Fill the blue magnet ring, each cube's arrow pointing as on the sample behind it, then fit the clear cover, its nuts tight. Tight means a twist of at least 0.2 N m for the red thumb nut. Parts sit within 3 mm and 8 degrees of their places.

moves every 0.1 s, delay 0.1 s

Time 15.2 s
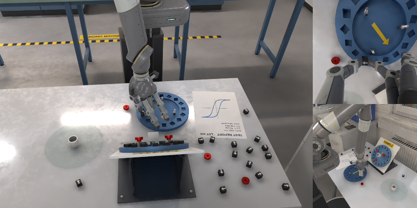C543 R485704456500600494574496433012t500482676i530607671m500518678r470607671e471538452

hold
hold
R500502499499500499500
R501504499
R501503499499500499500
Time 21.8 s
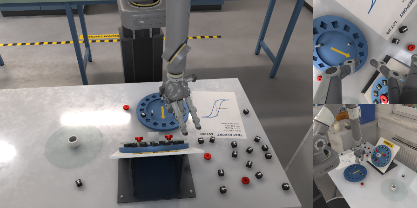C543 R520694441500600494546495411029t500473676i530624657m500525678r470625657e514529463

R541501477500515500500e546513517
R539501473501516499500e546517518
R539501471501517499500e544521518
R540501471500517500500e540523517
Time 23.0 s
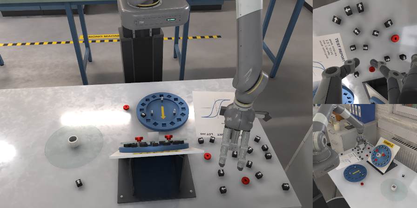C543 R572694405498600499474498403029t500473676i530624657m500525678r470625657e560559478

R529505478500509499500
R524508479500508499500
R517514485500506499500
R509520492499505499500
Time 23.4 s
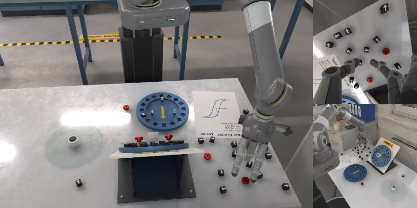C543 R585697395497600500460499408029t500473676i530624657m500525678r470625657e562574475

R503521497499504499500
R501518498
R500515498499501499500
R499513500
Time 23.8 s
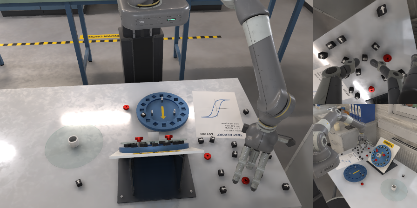C543 R588705393498600500455499411029t500473676i530624657m500525678r470625657e562583472

R499508501
R499503501500500500500
hold
hold
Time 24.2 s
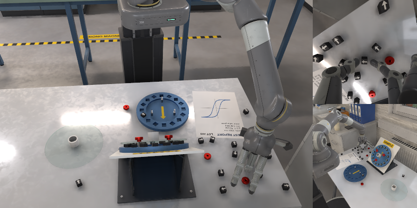C543 R587709393498600500454499411029t500473676i530624657m500525678r470625657e562586471

Rt500505500m500494500
hold
Rm500494500
Rt500505500m500495499
Rt500504500m500496500
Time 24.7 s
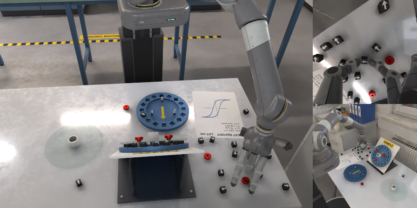C543 R587709393498600500454499411020t500477676i530624657m500520678r470625657e562585471

Rt500503499i500499501m500494498r500499501
Rt500510496i500494505m500483493r500495504
Rt500517493i500493506m500473487r500493506
Rt500515494i500492506m500476489r500493506
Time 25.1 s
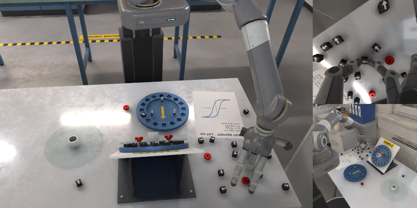C543 R587709393498600500454499411014t500480675i530623658m500517678r470624658e562585471

Rt500515494i500492506r500492506
Ri500492506m500479491r500492506
Rt500514494i500492505r500492506
Rt500513495i500492505m500480492r500492505
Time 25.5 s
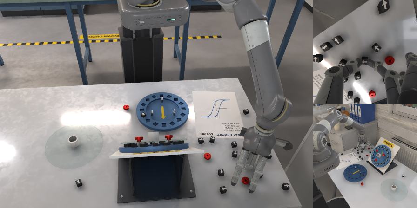C543 R587709393498600500454499411012t500480675i530613666m500515677r470614665e562585471

R500498500i500492505r500492505
R500489500i500492505r500493504
R500479500i500492505m500481492r500493504e503486506
R498471501500501500500t500512495i500492504r500494503e504480508
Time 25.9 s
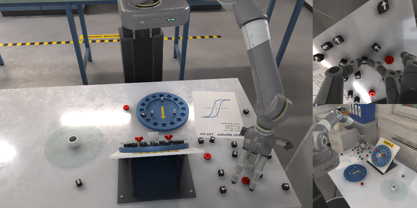C543 R587707393498600500454499411012t500480675i530604672m500516677r470605671e562584472

R494469505500502500500t500512496m500482493r500495503
R483475516500503500500t500511496r500496502
R473486529500503500500i500497501r500497501
R470495534499504500500m500483493
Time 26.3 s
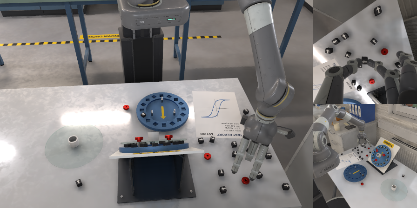C543 R584695396499600499452499412012t500480675i530596676m500516678r470599675e563572477

R469501536499504500500r500498500
R467502537500504500500m500484493r500498501
R466500538500505500500t500510496e497474514
R465499539500505500500
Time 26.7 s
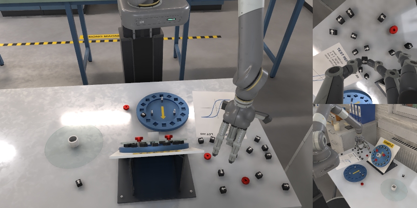C543 R570694412500600498447498415012t500480675i530594676m500516678r470596676e563557484

R465500539500505500500
R465501538500505500500
R464500537500505500500
R466500535499504500500
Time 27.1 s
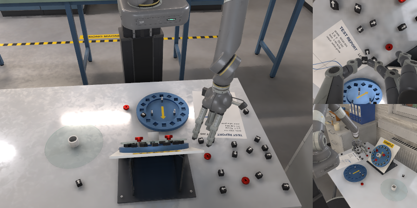C543 R555694429500600496440497420012t500480675i530594676m500516678r470595676e558545487

R468500533499504500500
R471500529500504500500e480484491
R474501527501503500500
R476502526501503500500e485492491
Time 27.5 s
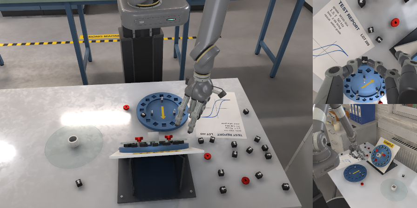C543 R541694443501600495435496424012t500480675i530594676m500516678r470595676e548535483

R478502525500503500500e497497499
R481505522e510506506
R485510517500501500500e517514506
R490514509
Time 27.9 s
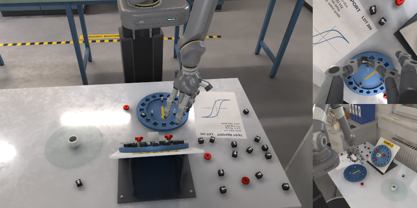C543 R531695454501600495433497426012t500480675i530594676m500516678r470595676e547534482

R494516504
R498516501
R500512500
R500506500
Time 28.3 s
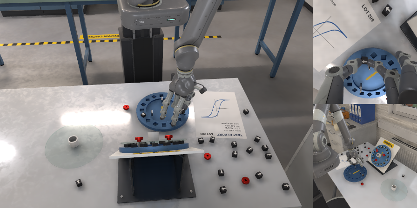C543 R528702456501600495432497427012t500480675i530594676m500516678r470595676e554542482

hold
hold
R501501500499501500500
R502502501
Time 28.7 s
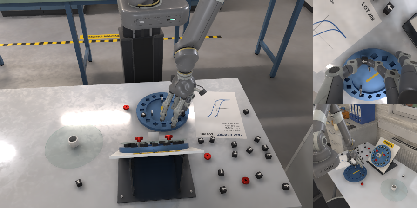C543 R528704456501600495432497427012t500480675i530594676m500516678r470595676e555544482

R502503501499500501500
R502503501
R501502502
R500501502
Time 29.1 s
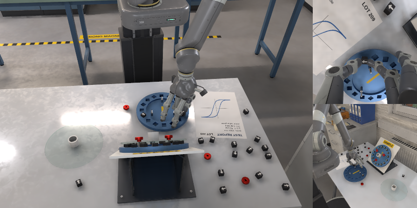C543 R529705457500600494432495427012t500480675i530594676m500516678r470595676e558546484

R500501503
R500501503
hold
hold
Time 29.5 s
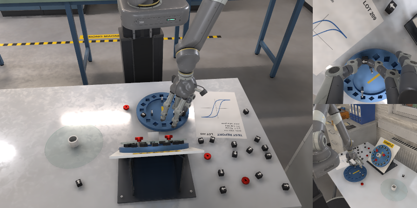C543 R529705457500600493432495427012t500480675i530594676m500516677r470595676e559547485

Rt500508497m500487495
R500500500t500503499m500495499
R500498500t500499500m500501500
R500496500t500498500m500502500
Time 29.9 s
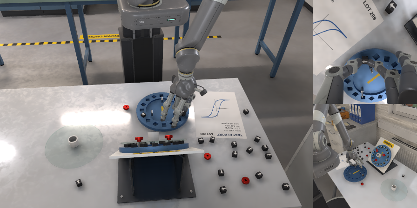C543 R529705457500600493432495427013t500480675i530594676m500516678r470595676e559547485

R500493500t500497500m500503500
R500490501t500496500m500504500
R500486500t500495500i500514493m500506500r500515492
R500484499i500517491r500519489
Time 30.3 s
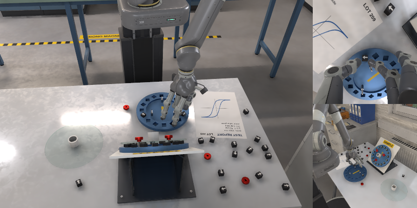C543 R529702458500600493432495427019t500477675i530594676m500520678r470595676e557543486

R500490500i500517490r500519489
Ri500516489r500516489
R501500500i500514490m500501500r500512491
Ri500511492
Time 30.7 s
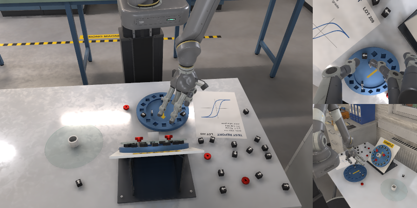C543 R529698458500600493432495427027t500474675i530613666m500524678r470617664e553538486

R499500500i500506495r500504496
R500502503503500501500r500503497
R501503502505500503500r500503497
R502503496504500504500i500502498r500505496e483496483
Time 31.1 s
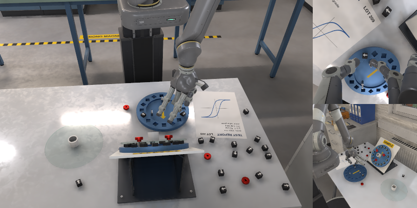C543 R529699458499600495432496427028t500473675i530623658m500525678r470621660e552538484

R503503495504500504500e500503496
R502502498505500504500r500503497e513508507
R501503499507500506500
R500505498509500508500i500503497
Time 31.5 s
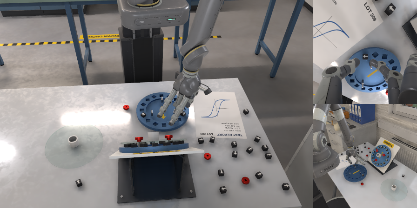C543 R530700457493600502432497427028t500473675i530623659m500525678r470625657e550538482

R500505498510500509500
R501505499511500511500
R501506498512500512500
R501507497513500512500
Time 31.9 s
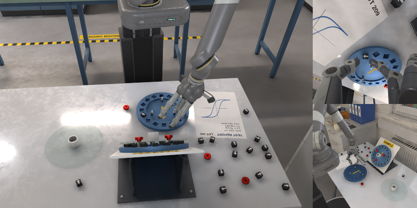C543 R530702456480597517432499427028t500473675i530622659m500525678r470625657e564551491

R501508497513500512500
R500508497508500508500
R500508499504500503500
R500505500
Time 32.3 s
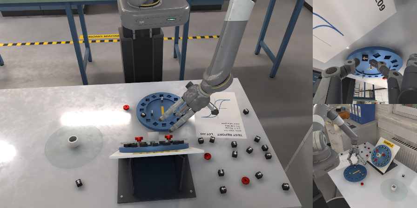C543 R531705455465588532432500427028t500473675i530622659m500525678r470625657e570566491

hold
hold
Rt500503501i500502498m500496500
Rt500504501m500495500
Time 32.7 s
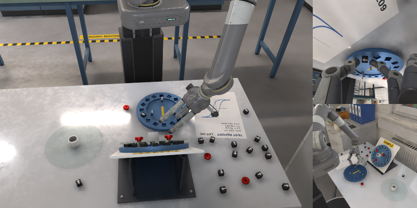C543 R531706455465587534432501427028t500473675i530622659m500525678r470625657e570567490

Rm500495500
Rt500505500i500503497m500495500
Rt500506500m500495500
Rt500506500m500495500
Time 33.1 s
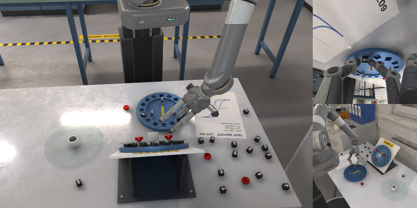C543 R531706455465587534432501427019t500477676i530621660m500519678r470625657e570567490

Rt500506500m500499500
Rt500502499m500498499
Rt500506497i500502498m500490496r500497503
Rt500510496i500499501m500482493r500493506
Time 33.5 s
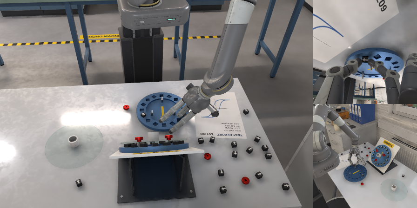C543 R531706455465587534432501427015t500480676i530621660m500518678r470625657e570567490

Rt500514495i500495504m500478491
Rt500513495i500493506r500492506
Rt500514495i500492506r500492506
Ri500493505r500492506
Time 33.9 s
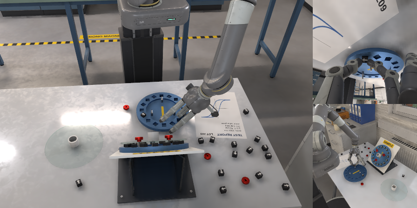C543 R531706455465587534432501427012t500480676i530615665m500516678r470617663e570567490

Ri500495503r500492505
R499501500499500500500r500492505
R499500500498500497500i500501499r500492505
R498499500496500493500r500492505
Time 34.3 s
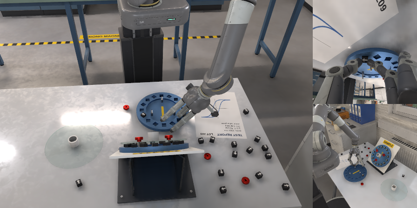C543 R531706455466588533432501427012t500481676i530604673m500516678r470607670e570567490

R497499501494500490500r500492505
R497499502491499488500
R497499503490499487500
R496499504489500487500
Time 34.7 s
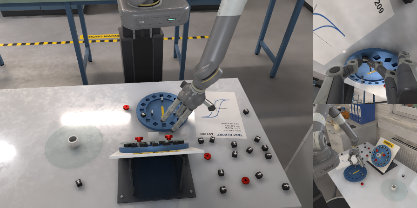C543 R530706456480595523433504426012t500481676i530603673m500516678r470599675e565557486

R497499503491501489500e465471475
R497500502493500491500e463478472
R498500502493500492500e454480467
R498499502494500493500e459484472
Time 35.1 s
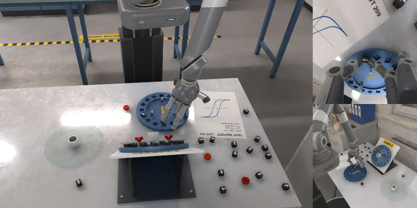C543 R529706457495599510434505425012t500481676i530603673m500516678r470598676e550545476

R498498502496500494500e475492484
R499499502496500495500e489497493
R498501503497501495500t500510496m500484493r500500499e504503501
R498501502496501495500m500484494e516506509
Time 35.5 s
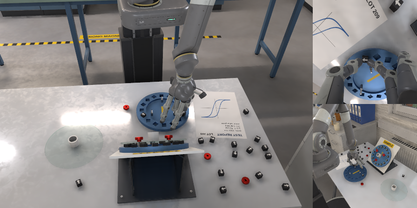C543 R528705457504600503434505425012t500481676i530603673m500516678r470598676e538540468

R499500500496500496500t500511495m500482492e517507510
Rt500513495m500480491r500497501
R500501499
Rt500509497m500485495
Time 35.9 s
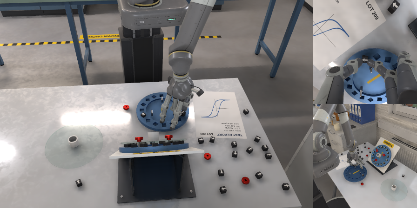C543 R528705457508600500434505425012t500481676i530603673m500516678r470596675e543542471

Rt500505498i500504497m500491497r500498501
R500500500499500500500
Ri500505497
R501501501498501499500
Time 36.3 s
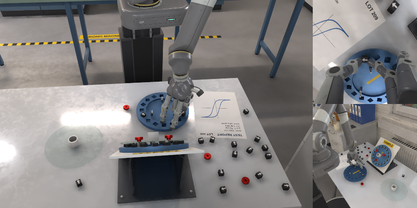C543 R528705457508600499434505425013t500480676i530601674m500516678r470594676e544543471

R500501501497500498500
R500501501498500498500t500507498m500490496
Rt500508497m500487495
Rt500510496m500485494r500501500
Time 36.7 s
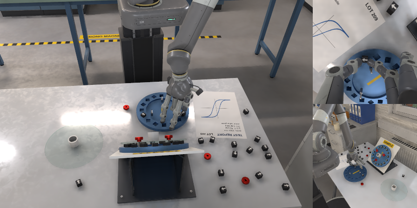C543 R528706458510599496434504425013t500480676i530607671m500516678r470595676e548544473

Rr500499500
Rr500499500
Rt500505498m500492497r500499500
Rt500501500m500499500r500500501
